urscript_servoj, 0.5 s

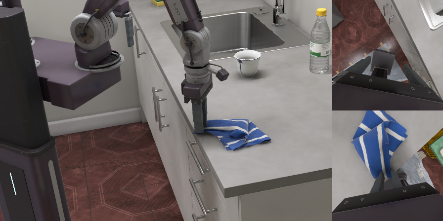R joints 83 35 123 0 21 -5, 100 -502 21, 0 0 -100, -98 -21 0, 24. L joints -36 24 109 0 47 36, 343 -24 128, 0 0 -100, 0 -100 0, 110. Torso joints 733. Camera -1067 -1239 787, 72 53 -46, 55 -83 -9
servoj([1.4462, 0.6147, 2.1512, 0.0029, 0.3747, -0.0909]) # right
rq_move(199) # right
servoj([-0.6368, 0.4175, 1.9100, 0.0007, 0.8152, 0.6364]) # left
rq_move(0) # left
set_torso([0.733])

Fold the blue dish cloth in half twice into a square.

servoj([1.4466, 0.6451, 2.1465, 0.0038, 0.3493, -0.0924]) # right
servoj([-0.6384, 0.4194, 1.9070, -0.0001, 0.8169, 0.6386]) # left
